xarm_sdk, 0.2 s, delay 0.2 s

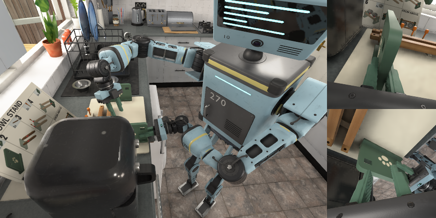R 503 -305 170, -10 32 -94, -96 -28 1, 36. L 432 -210 54, 85 -48 -21, -49 -87 0, 14. Base. Camera 724 281 708, -50 -57 -65, -78 62 5
right.set_servo_cartesian([502.6, -305.1, 169.7, 179.4, 19.6, -74.0])
right.set_gripper_position(274)
left.set_servo_cartesian([432.2, -210.4, 53.5, -179.7, -77.8, -29.7])
left.set_gripper_position(106)
base.move(0.0, 0.0, 0.0)

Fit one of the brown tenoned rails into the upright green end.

right.set_servo_cartesian([528.4, -369.4, 131.3, 180.1, 23.4, -110.7])
left.set_servo_cartesian([432.3, -210.6, 53.3, -179.4, -77.8, -30.1])
left.set_gripper_position(2)
